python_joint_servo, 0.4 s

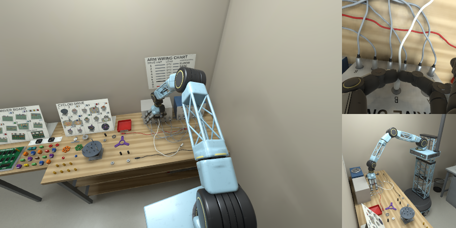R joints 12 68 20 74 -29 36 -69, 898 8 121, 12 3 -99, 4 100 3, 0, tips 0 -14 159, 30 111 168, 0 8 160, -30 111 167. Torso joints 721. Base. Camera 17 178 1074, 67 -22 -71, -31 -95 0
arm.servo_j([0.205, 1.193, 0.354, 1.286, -0.514, 0.622, -1.202])
arm.gripper.move(0.000)
arm.move_thumb(0.000, -0.014, 0.159)
arm.move_index(0.030, 0.111, 0.168)
arm.move_middle(0.000, 0.008, 0.160)
arm.move_ring(-0.030, 0.111, 0.167)
torso.move(0.721)
base.move(0.000, 0.000, 0.000)

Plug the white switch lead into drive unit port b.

arm.servo_j([0.209, 1.203, 0.359, 1.286, -0.517, 0.608, -1.212])
arm.gripper.move(0.010)
arm.move_thumb(0.000, -0.018, 0.158)
arm.move_index(0.030, 0.125, 0.157)
arm.move_middle(0.000, 0.015, 0.160)
arm.move_ring(-0.030, 0.124, 0.157)
